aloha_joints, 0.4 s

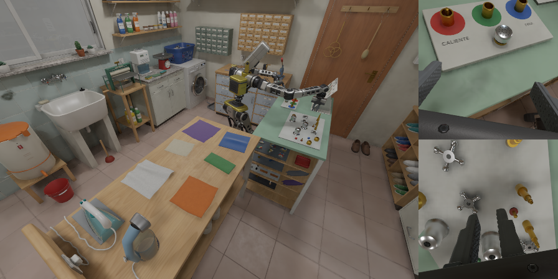R joints 71 90 -58 61 -96 101 -52, 301 -679 997, 0 0 -100, 36 -93 0, 22. L joints 83 5 -91 56 -50 55 116, 519 -142 952, -11 -77 -63, -99 14 0, 110. Torso joints 391. Base. Camera -1332 -1322 1797, 44 64 -63, 83 -56 1
[1.455, 0.087, -1.589, 0.971, -0.873, 0.952, 2.022, 1.00, 1.235, 1.579, -1.007, 1.063, -1.682, 1.771, -0.900, 0.20, 0.391, 0.000, 0.000, 0.000]

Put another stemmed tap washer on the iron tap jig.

[1.455, 0.086, -1.589, 0.970, -0.873, 0.953, 2.022, 1.00, 1.210, 1.579, -1.004, 0.829, -1.715, 1.719, -1.156, 0.22, 0.391, 0.000, 0.000, 0.000]
